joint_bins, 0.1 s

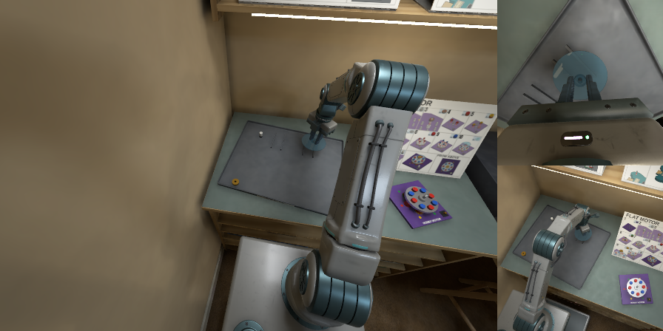R joints 5 41 3 88 -2 51 46, 636 -23 78, 1 0 -100, -72 -69 -1, 23. Torso joints 530. Base. Camera -4 163 682, 59 11 -80, 18 -98 0

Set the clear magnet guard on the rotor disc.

128 129 128 126 128 131 128 43 128 128 128 128
